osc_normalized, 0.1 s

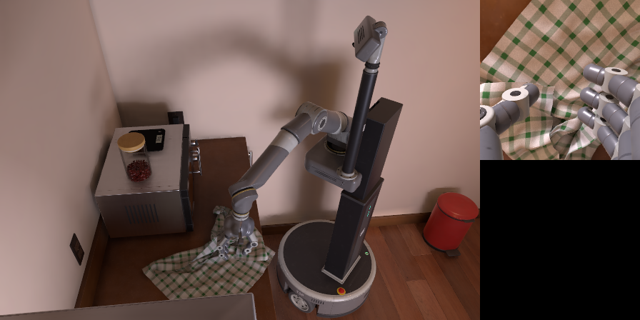R 92 743 1014, 1 17 -99, 76 64 12, 50, tips 0 -38 176, 30 35 178, 0 35 178, -30 35 178. Camera -479 1373 2166, 50 -58 -64, -77 -64 -1

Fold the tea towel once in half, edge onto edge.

[0.007, -0.057, -0.017, -0.061, 0.003, 0.029, 0.34, 0.000, 0.000, 0.000, 0.000, 0.000, 0.000, 0.000, 0.000, 0.000, 0.000, 0.000, 0.000]
